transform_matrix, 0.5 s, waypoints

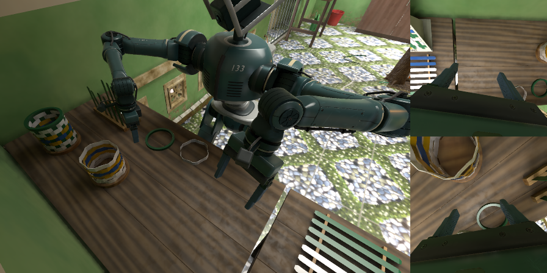R 426 -226 147, 10 -5 -99, -40 -92 1, 93. L 487 268 319, 38 -10 -92, -25 -97 0, 90. Base. Camera 709 337 732, -56 -39 -74, -59 81 2
right matrix: 0.911 -0.400 0.096 0.426 -0.398 -0.916 -0.048 -0.226 0.107 0.005 -0.994 0.147; gripper: 0.093
left matrix: 0.892 -0.247 0.380 0.487 -0.228 -0.969 -0.095 0.268 0.391 -0.002 -0.920 0.319; gripper: 0.090
base: 0.000 0.000 0.000

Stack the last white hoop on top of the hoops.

right matrix: 0.933 -0.347 0.095 0.314 -0.345 -0.938 -0.035 -0.079 0.102 0.000 -0.995 0.099
left matrix: 0.892 -0.247 0.380 0.487 -0.228 -0.969 -0.095 0.268 0.392 -0.001 -0.920 0.319
